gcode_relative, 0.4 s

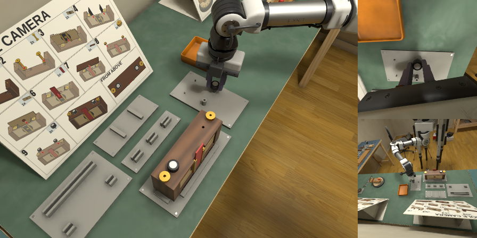R 724 42 33, 0 0 -100, -82 -58 0, 24. Camera 381 416 636, 43 -31 -85, -58 -81 1

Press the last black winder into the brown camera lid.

G91 G1 X-0.1 Y0.0 Z8.9 A0.0 B0.0 C0.0 S0.3
